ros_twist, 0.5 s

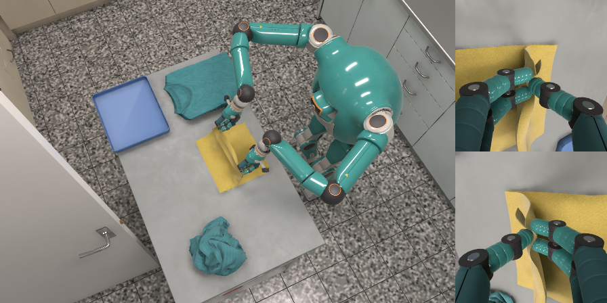R 571 -119 106, 49 0 -87, -87 -1 -49, 0, tips 0 -6 144, 12 7 145, -12 7 145. L 569 105 108, 49 0 -87, 87 1 49, 0, tips 0 5 143, 12 -6 145, -12 -6 146. Base. Camera 888 680 1794, -16 -37 -92, -91 41 -1

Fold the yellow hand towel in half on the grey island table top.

right_twist: {linear: {x: -0.059, y: -0.002, z: -0.060}, angular: {x: 0.00, y: -0.12, z: 0.00}}
right_gripper: {position: 0.000}
right_thumb: {thumb_x: 0.000, thumb_y: 0.000, thumb_z: 0.000}
right_index: {index_x: 0.000, index_y: 0.000, index_z: 0.000}
right_middle: {middle_x: 0.000, middle_y: 0.000, middle_z: 0.000}
left_twist: {linear: {x: -0.058, y: -0.001, z: -0.061}, angular: {x: 0.00, y: -0.13, z: 0.00}}
left_gripper: {position: 0.000}
left_thumb: {thumb_x: 0.000, thumb_y: 0.000, thumb_z: 0.000}
left_index: {index_x: 0.000, index_y: 0.000, index_z: 0.000}
left_middle: {middle_x: 0.000, middle_y: 0.000, middle_z: 0.000}
cmd_vel: {linear: {x: 0.000, y: 0.000}, angular: {z: 0.000}}
